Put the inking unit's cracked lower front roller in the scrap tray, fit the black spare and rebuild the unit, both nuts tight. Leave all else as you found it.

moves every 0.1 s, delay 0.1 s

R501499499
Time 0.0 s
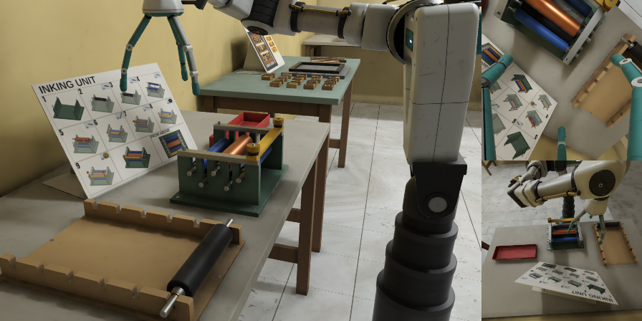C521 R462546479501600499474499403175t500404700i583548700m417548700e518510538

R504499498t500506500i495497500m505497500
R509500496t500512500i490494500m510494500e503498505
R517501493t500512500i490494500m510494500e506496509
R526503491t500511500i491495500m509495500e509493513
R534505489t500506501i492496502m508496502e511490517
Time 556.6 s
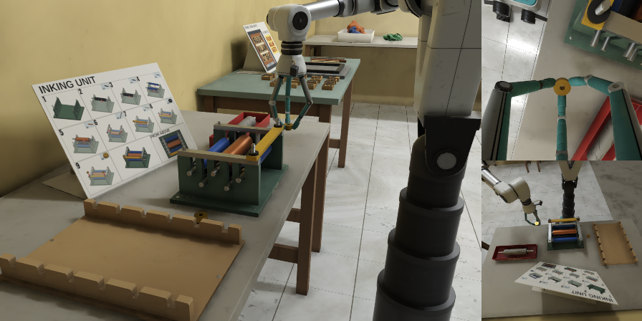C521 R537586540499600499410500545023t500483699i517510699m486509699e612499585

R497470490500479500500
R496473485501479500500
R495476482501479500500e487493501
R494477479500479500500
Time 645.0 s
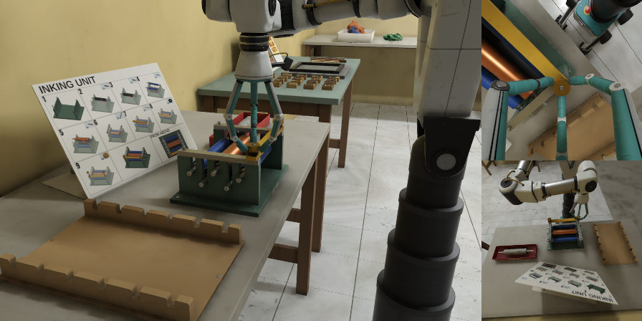C521 R509577462500600499496499400037t500475699i521512699m479512699e531514547

Rt500499500
R501499499500488500500
R501499499500466500500e501493503
R501499499501447500500e501490503
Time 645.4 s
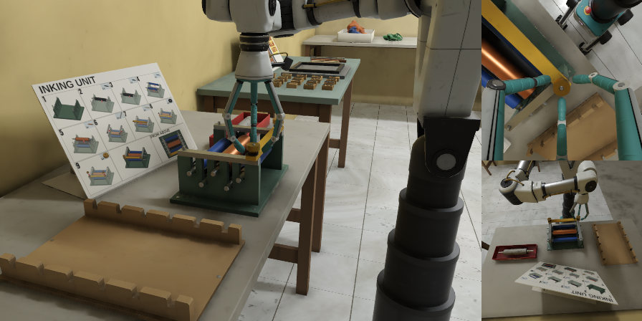C521 R509577462501600499504499400043t500472699i524514699m476514699e531513547

R501499499501437500500e501490503
R501499499500435500500e501492503
R501499499500434500500
R501499499500434500500
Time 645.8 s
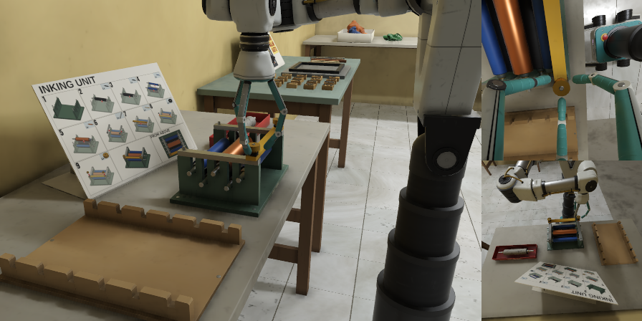C521 R509577462501600500572500431043t500472699i524514699m476514699e531510548

R501498498500434500500
R501499498500434500500
R501499498500434500500
R500499499500434500500
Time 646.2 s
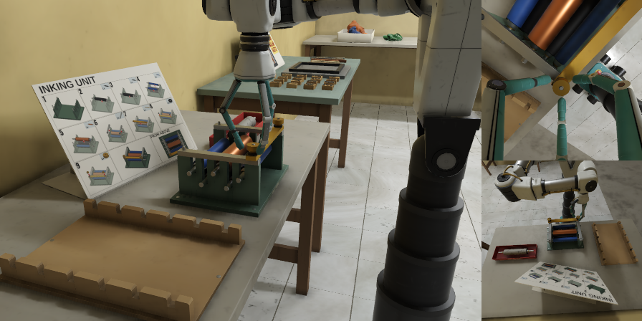C521 R509577462501600501600499507043t500472699i524514699m476514699e530508548

R500499499500434500500
R500499499500434500500
R501499499500434500500e501492503
R501499499500434500500
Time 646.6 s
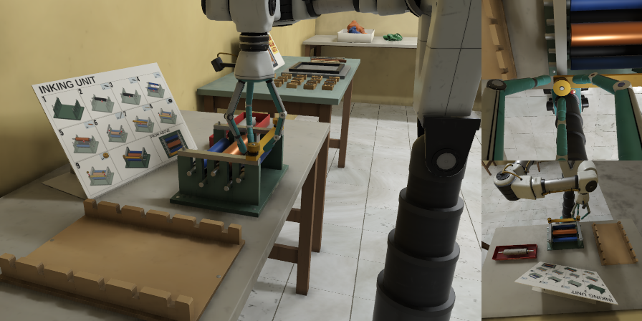C521 R509577462500600501563499578043t500472699i524514699m476514699e530506548

R501499499500434500500
R501499499500434500500
R500499499500435500500
R500499498500435500500
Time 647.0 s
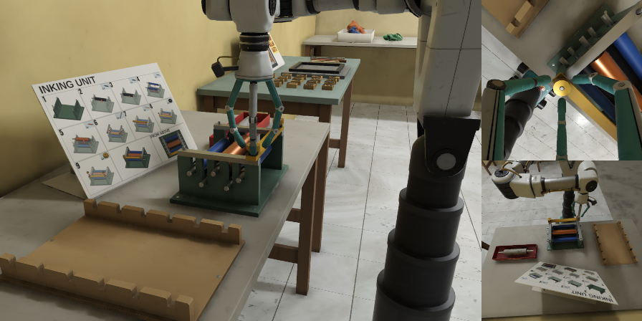C521 R509576462499600501485499599043t500472699i524514699m476514699e530504548

R500499498500434500500
R501499498500434500500
R501499499500434500500
R501499499500434500500e502494502
